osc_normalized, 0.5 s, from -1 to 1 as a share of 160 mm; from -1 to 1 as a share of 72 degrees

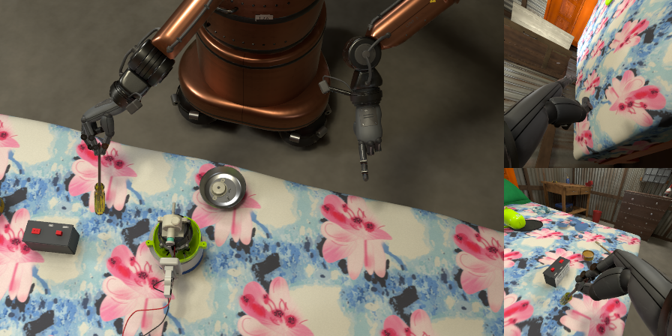R 683 -179 205, 64 9 -76, 13 -99 0, 0, tips 12 32 104, 20 40 105, 6 45 105, -8 36 47. L 528 361 158, 15 24 -96, -95 -24 -21, 5, tips 19 -60 89, 22 -120 82, 4 -34 54, -8 -32 49. Camera 1172 264 1273, -44 -11 -89, -25 97 1

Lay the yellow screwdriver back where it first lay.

[0.091, 0.069, -0.144, 0.028, -0.175, 0.018, 1.00, 0.000, 0.000, 0.000, 0.000, 0.000, 0.000, 0.000, 0.000, 0.000, 0.000, 0.000, 0.000, 0.000, 0.000, 0.000, 0.000, 0.000, 0.000, 0.89, 0.000, 0.000, 0.000, 0.000, 0.000, 0.000, 0.000, 0.000, 0.000, 0.000, 0.000, 0.000]
